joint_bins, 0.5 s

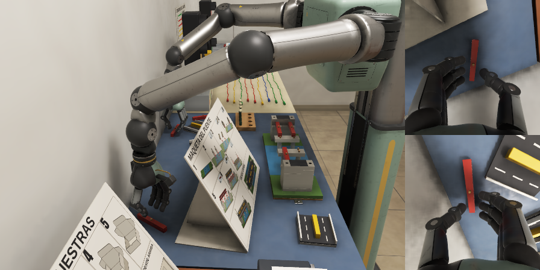R joints 93 32 -124 74 -57 8 -32, 622 -288 40, 5 -1 -100, -97 25 -5, 23, tips 0 -21 145, 23 20 146, 0 20 147, -23 20 146. L joints 93 27 -126 58 -61 20 -5, 657 314 58, 0 0 -100, 64 77 0, 26, tips 0 23 145, 23 -21 147, 0 -21 147, -23 -21 147. Torso joints 721. Base. Camera 512 1081 636, -1 -90 -43, -100 3 -3

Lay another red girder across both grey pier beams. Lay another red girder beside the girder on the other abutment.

122 126 127 123 132 127 126 47 128 128 128 128 128 128 128 128 128 128 128 128 117 123 127 117 135 128 126 54 128 128 128 128 128 128 128 128 128 128 128 128 128 128 128 128
